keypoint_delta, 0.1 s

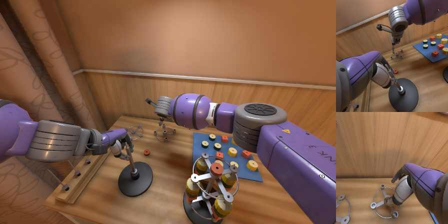R -18 428 531, -30 93 23, 60 0 80, 34, tips 15 13 125, 15 80 126, 6 44 75, -10 40 66. L -137 361 267, 26 97 1, -16 5 -99, 5, tips 16 -34 124, 16 -64 125, 7 -45 64, -10 -42 57. Base. Camera 532, 0 57 82, 100 0 0

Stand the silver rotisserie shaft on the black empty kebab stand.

R500501500497500496502500503i500500500m500500500r500500500 L500501500498500486502499513t499511500i499494500m500500506r500501506 B500500500
